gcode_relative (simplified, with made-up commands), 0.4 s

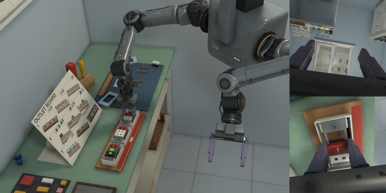R 432 -337 67, 0 0 -100, -62 78 0, 42. L 511 431 420, 66 56 -50, -64 77 0, 94. Base. Camera 1185 1031 1403, -42 -66 -62, -82 57 -7

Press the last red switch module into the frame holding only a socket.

T1 G91 G1 X0.1 Y0.0 Z0.0 A-0.2 B0.2 C0.0 S51.8
